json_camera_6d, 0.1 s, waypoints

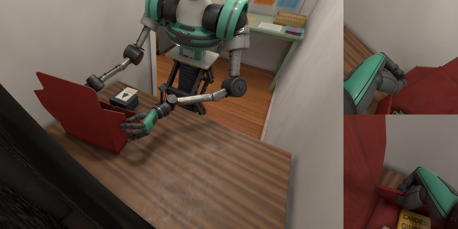R -497 9 851, -24 93 27, -92 -31 25, 4, tips 14 33 125, 19 51 126, 3 53 126, -13 52 122, -29 51 110. L -184 43 662, -99 16 -2, -13 -69 71, 0, tips 15 -37 124, 20 -49 125, 5 -50 125, -14 -49 123, -28 -88 110. Base. Camera 694, 4 -71 -70
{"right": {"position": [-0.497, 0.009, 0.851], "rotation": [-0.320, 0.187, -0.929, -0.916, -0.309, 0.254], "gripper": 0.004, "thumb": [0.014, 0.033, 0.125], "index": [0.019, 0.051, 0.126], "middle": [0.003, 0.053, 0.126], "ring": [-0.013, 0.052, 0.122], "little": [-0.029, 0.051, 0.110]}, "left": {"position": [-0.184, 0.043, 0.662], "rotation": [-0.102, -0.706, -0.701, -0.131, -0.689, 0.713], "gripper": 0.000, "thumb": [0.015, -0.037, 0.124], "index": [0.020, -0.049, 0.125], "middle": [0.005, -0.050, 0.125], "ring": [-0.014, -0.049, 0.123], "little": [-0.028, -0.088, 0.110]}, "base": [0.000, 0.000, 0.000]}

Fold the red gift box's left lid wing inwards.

{"right": {"position": [-0.499, 0.012, 0.856], "rotation": [-0.334, 0.183, -0.925, -0.910, -0.318, 0.266], "gripper": 0.000, "thumb": [0.017, 0.067, 0.110], "index": [0.020, 0.032, 0.117], "middle": [0.004, 0.053, 0.126], "ring": [-0.012, 0.048, 0.120], "little": [-0.027, 0.046, 0.108]}, "left": {"position": [-0.190, 0.032, 0.674], "rotation": [-0.092, -0.676, -0.731, -0.391, -0.650, 0.651], "gripper": 0.000, "thumb": [0.019, -0.067, 0.109], "index": [0.019, -0.031, 0.116], "middle": [0.005, -0.042, 0.120], "ring": [-0.012, -0.042, 0.119], "little": [-0.027, -0.087, 0.110]}, "base": [0.000, 0.000, 0.000]}
